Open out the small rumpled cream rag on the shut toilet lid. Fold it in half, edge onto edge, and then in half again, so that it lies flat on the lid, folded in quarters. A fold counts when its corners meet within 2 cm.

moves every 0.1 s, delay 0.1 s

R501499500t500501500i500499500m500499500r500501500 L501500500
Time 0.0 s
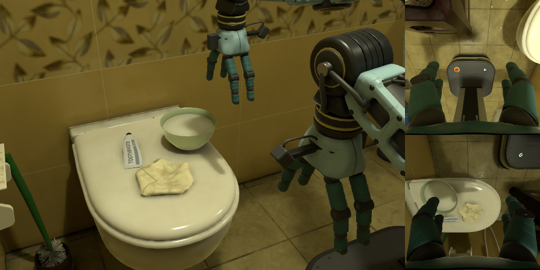C533 R517600461500600500540500408112t519434631i519566631m481566631r481434631e580557502 L543599359500600500460500592112t519566631i519434631m481434631r481566631e585573302

R496504499500503500500t500512500i500488500m500488500r500512500
R488513499500507500500
R478523497500513500500t500511500i500489500m500489500r500511500
R470532496500518500500t500511499i500490499m500490499r500510499
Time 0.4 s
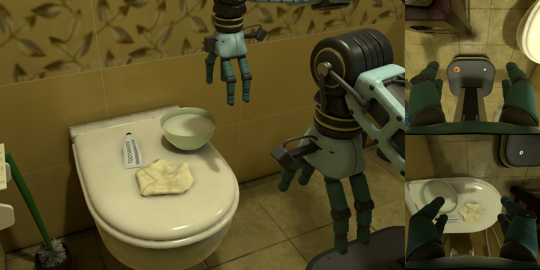C533 R514603461501600500535500406092t519446631i519554632m481554632r481446632e577557502 L543599359500600500460500592112t519566631i519434631m481434631r481566631e585573302

R464538495500522501500t500511500i500489500m500489500r500511500
R461541495500523501500t500511500i500489500m500489500r500511500 L501499499
R461541495500523501500t500512500i500489500m500489500r500511500
R463538496500522501500t500512500i500489500m500489500r500511500
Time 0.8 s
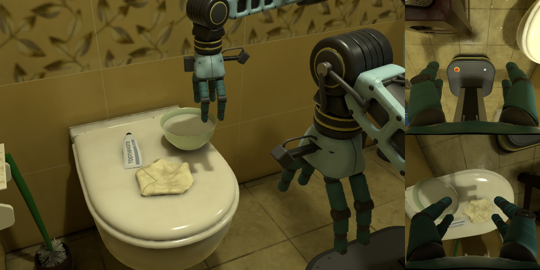C533 R502616459502600500512500401066t519460631i519542631m481542631r481458631e565551501 L543599359500600500460500592112t519566631i519434631m481434631r481566631e585573302

R464536499500522502500t500512500i500489500m500489500r500511500e464491488
R463536501500523502500t500505500i500488500m500488500r500512500e476523481
R461538499500524502500t500505500i500495500m500495500r500505500
R462538495500522502500i500495500m500495500r500505500
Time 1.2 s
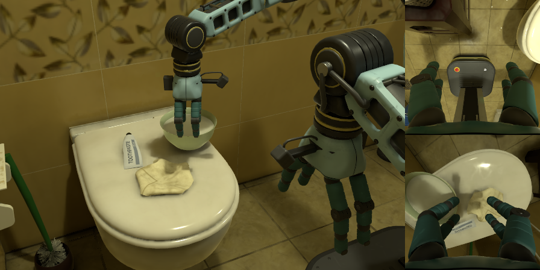C533 R491627460501600500487500401044t519470631i519530632m481530632r481470632e555554496 L543599359500600500460500592112t519566631i519434631m481434631r481566631e584573302

R466536492501519502500t500506499i500493498m500493498r500507498
R472529492501516502500t500514496i500479494m500479494r500521494
R479523494501513501500t500499500i500499500m500499500r500501500
R487514496500508501500t500496501 L501500500
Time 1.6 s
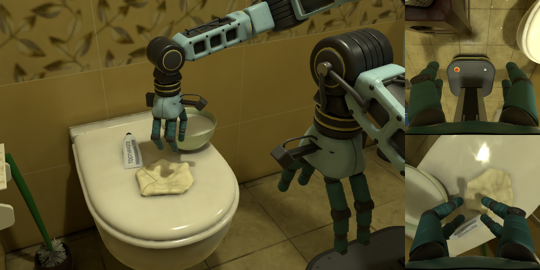C533 R481638458501600500469500405022t519480629i519518629m481518629r481482629e550566487 L543599359500600500460500592112t519566631i519434631m481434631r481566631e585573302

hold
R498502498
hold
hold
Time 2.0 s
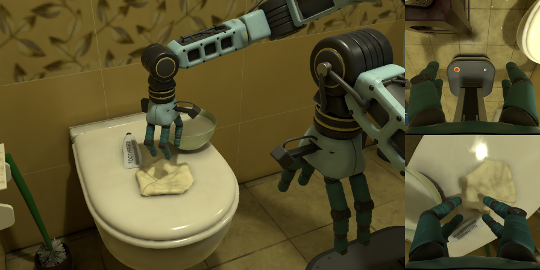C533 R479640458500600500465500406037t519473631i519527631m481527631r481473631e549568485 L543599359500600500460500592112t519566631i519434631m481434631r481566631e585573302

hold
hold
hold
R501498500
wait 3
R501510500
R501521500
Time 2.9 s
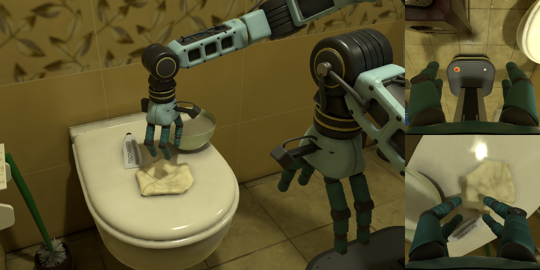C533 R479639458500600500465500406037t519473631i519527631m481527631r481473631e549568485 L543599359500600500460500592112t519566631i519434631m481434631r481566631e585573302

R502528500
R501527500
R501519500
hold
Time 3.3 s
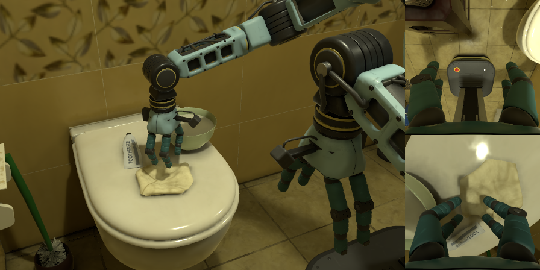C533 R479648458501600500465500406037t519473631i519527631m481527631r481473631e549571482 L543599359500600500460500592112t519566631i519434631m481434631r481566631e585573302

hold
hold
hold
R501500500
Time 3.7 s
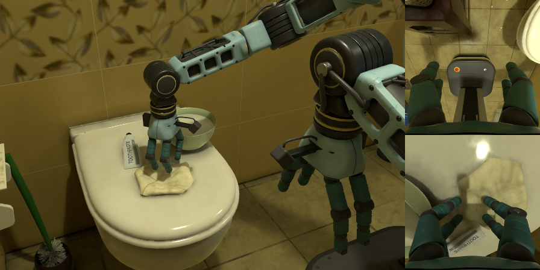C533 R479649458500600500465500406037t519473631i519527631m481527631r481473631e549572481 L543599359500600500460500592112t519566631i519434631m481434631r481566631e585573302

R501502500
R501504500
R501505499
R501506499
R501507500
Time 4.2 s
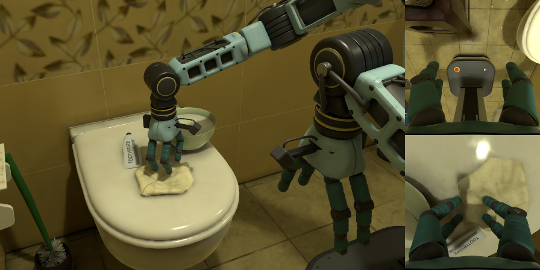C533 R479651458500600500465500406037t519473631i519527631m481527631r481473631e549573481 L543599359500600500460500592112t519566631i519434631m481434631r481566631e585573302

R501507500
R501507500
R501507499
R501499500
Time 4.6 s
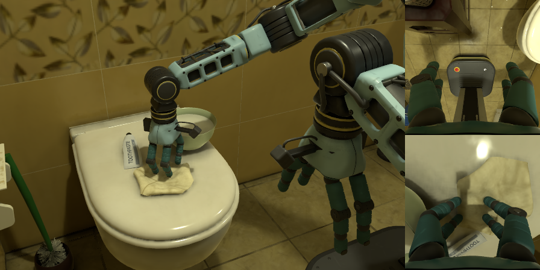C533 R479653458500600500465500406037t519473631i519527631m481527631r481473631e548573480 L543599359500600500460500592112t519566631i519434631m481434631r481566631e585573302

hold
hold
hold
hold
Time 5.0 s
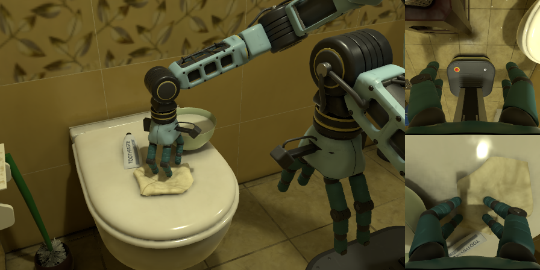C533 R479653458500600500465500406037t519473631i519527631m481527631r481473631e549573480 L543599359500600500460500592112t519566631i519434631m481434631r481566631e584573302

hold
Rt500505500i500495500m500495500r500505500
hold
R501500499t500505500i500495500m500495500r500505500
Rt500505500i500495500m500495500r500505500
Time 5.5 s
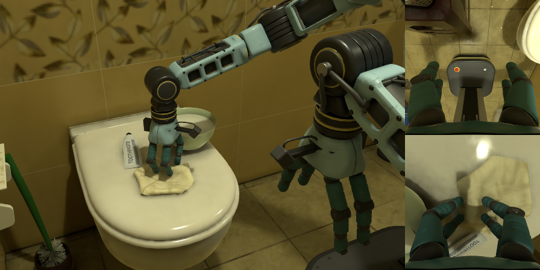C533 R479653458500600500465500406028t519478631i519523631m481523631r481477631e549573480 L543599359500600500460500592112t519566631i519434631m481434631r481566631e584573302

Rt500505500i500495500m500495500r500505500
Rt500505500i500495500m500495500r500505500
Rt500505500i500495500m500495500r500505500
Rt500505500i500495500m500495500r500505500
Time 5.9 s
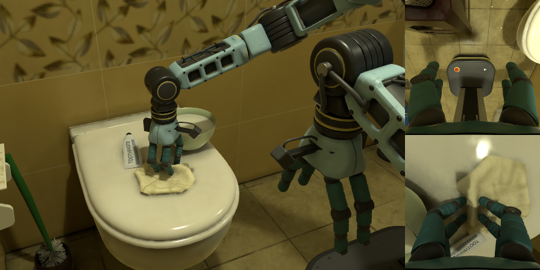C533 R479653458500600500465500406017t519484631i519517631m481517631r481483631e549573480 L543599359500600500460500592112t519566631i519434631m481434631r481566631e584573302

R501501500t500505500i500495500m500495500r500504500
Rt500505500i500495500m500495500r500504500
R501500500t500505500i500495500m500495500r500504500
Rt500505500i500495500m500495500r500504500
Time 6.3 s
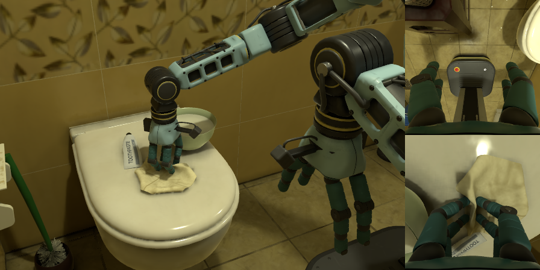C533 R479653458500600500465500406005t519490631i519511631m481512631r481488631e549573480 L543599359500600500460500592112t519566631i519434631m481434631r481566631e584573302

Rt500505500i500495500m500495500r500504500
Rt500505500i500495500m500495500r500504500
Rt500506500i500495500m500495500r500504500
R501501500t500507499i500499499m500495500r500504500
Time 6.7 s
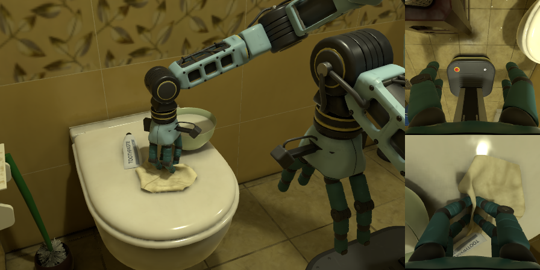C533 R479653458500600500465500406000t519494633i519510632m481507632r481491631e549573480 L543599359500600500460500592112t519566631i519434631m481434631r481566631e584573302

Rt500502499i500499499m500494500r500505500
Rm500493499r500506499
R501501500t500505498i500496498m500496498r500504498
R501501500t500509496i500490496m500490495r500510495
R501500500t500513494i500484493m500484491r500516492
R501500500t500514493i500480491m500481490r500519491
hold
Ri500481491
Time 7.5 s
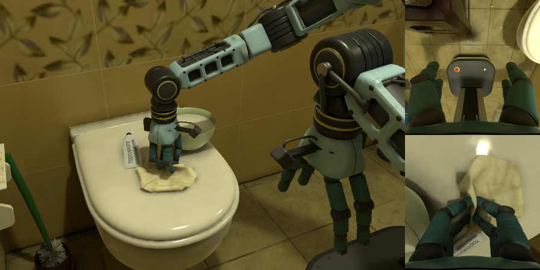C533 R479653458500600500465500406000t519495632i519511632m481506632r481491632e549573480 L543599359500600500460500592112t519566631i519434631m481434631r481566631e584573302

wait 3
R500488500
R500477499501498500500
R498468498502492500500
R497466497504486500500
R496468497504482500500
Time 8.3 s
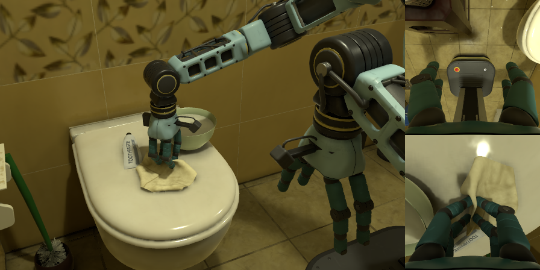C533 R479646457500600501469501405000t519495632i519511632m481506632r481491632e548570483 L543599359500600500460500592112t519566631i519434631m481434631r481566631e584573302

R495470496505480500500
R495471496505479500500
R495471496505479500500
R496471496505479500500
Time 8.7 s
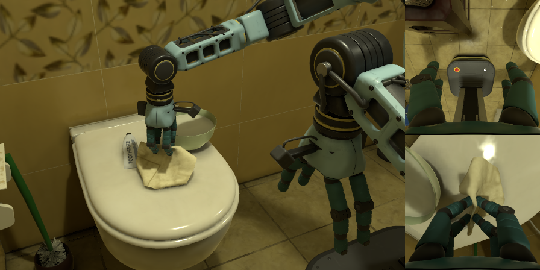C533 R477637456499600506490506401000t518495632i519511632m481506632r481491632e546567484 L543599359500600500460500592112t519566631i519434631m481434631r481566631e584573302

R496471496505479500500
R496472496505479500500
R495471496505479500500
R496472496505479500500
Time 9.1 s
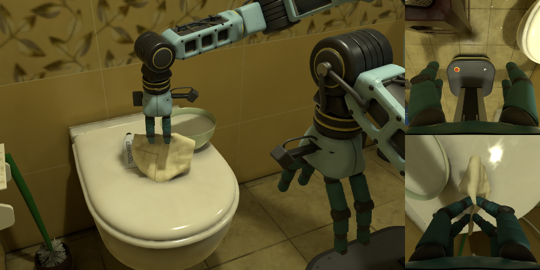C533 R476628455497599511513511402000t518495632i519511632m481506632r481491632e544563485 L543599359500600500460500592112t519566631i519434631m481434631r481566631e585573302

R496473496505480500500
R497477496504482500500
R497480497503486500500
R499487498502491500500
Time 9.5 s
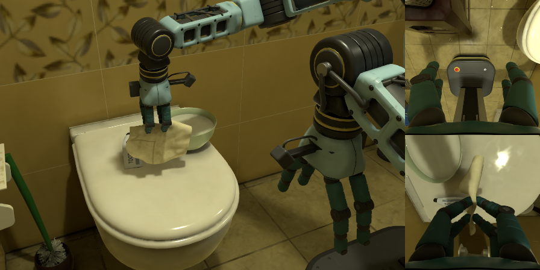C533 R474620454494599515533516407000t518495632i519511632m481506632r481491632e543560485 L543599359500600500460500592112t519566631i519434631m481434631r481566631e585573302

hold
hold
hold
hold
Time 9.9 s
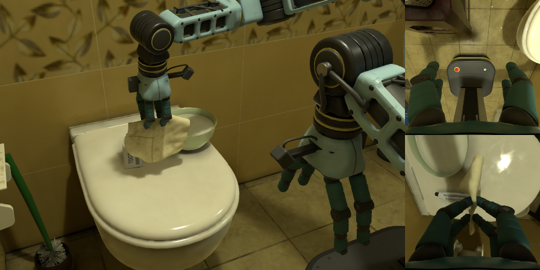C533 R474618454493598516539517409000t518495632i519511632m481506632r481491632e543560485 L543599359500600500460500592112t519566631i519434631m481434631r481566631e585573302

hold
hold
hold
hold
